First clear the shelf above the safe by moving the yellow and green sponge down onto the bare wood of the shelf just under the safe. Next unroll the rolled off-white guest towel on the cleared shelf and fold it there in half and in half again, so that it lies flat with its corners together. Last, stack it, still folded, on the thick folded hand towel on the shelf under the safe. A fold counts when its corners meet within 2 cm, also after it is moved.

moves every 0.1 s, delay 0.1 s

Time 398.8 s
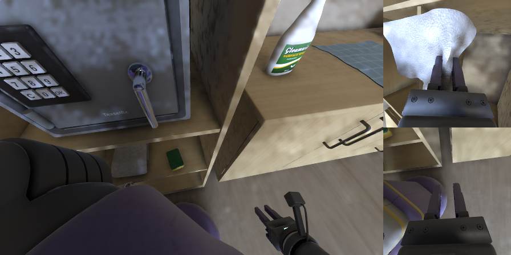C555 R550614253489579561598500518020e582552182 L424621263442551563489418557015e430553205 E535555

R477506512504507512500
R473507515505507514500
R473507515506507514500
R473507514506508514500
R473506514505508514500
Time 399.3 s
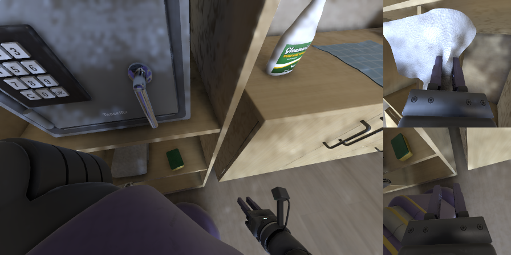C555 R537617260480570569597522507020e578562186 L424621263442551563489418557015e430553205 E535555

R473506515505507514500
R474506514505507513500
R475506514505507513500
R476506513505507513500
R486503507503505508500
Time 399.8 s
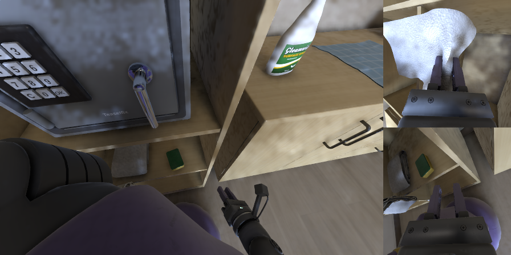C555 R524621268474558577590544497020e567576188 L424621263442551563489418557015e430553205 E535555

R496500502
R499500500
hold
L500500502501500500500
L501499515503501500500
